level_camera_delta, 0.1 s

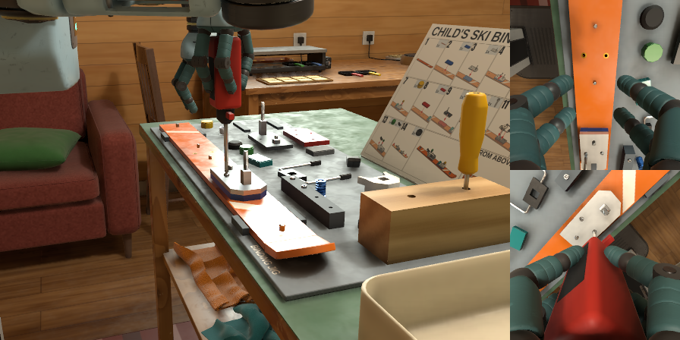R -46 129 854, 0 100 1, -41 1 -91, 16, tips 19 -17 129, 19 16 129, -19 18 129, -19 -19 130. L -95 197 1044, 0 100 0, 94 0 34, 40, tips 19 28 131, 19 -28 131, -19 -28 131, -19 28 131. Base. Camera 1140, 0 30 95, 100 0 0

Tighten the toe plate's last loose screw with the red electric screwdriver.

R499503500500500500485t498521491i504465477m503461472r503541470 L500500500t500499500i500500500m500500500r500500500 B500500500
